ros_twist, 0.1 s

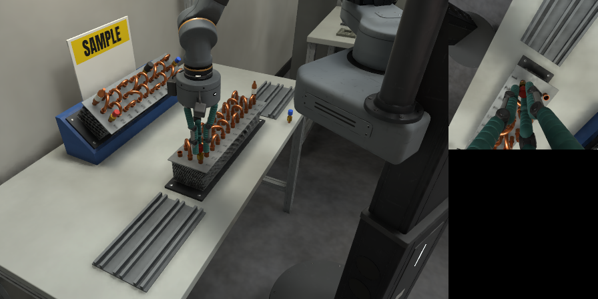R 328 292 142, 1 2 -100, -17 98 2, 16. Base. Camera -292 692 678, 64 -49 -60, -61 -79 0

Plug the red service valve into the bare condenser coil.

twist: {linear: {x: -0.001, y: 0.000, z: -0.011}, angular: {x: 0.00, y: 0.00, z: 0.00}}
gripper: {position: 0.000}
cmd_vel: {linear: {x: 0.000, y: 0.000}, angular: {z: 0.00}}
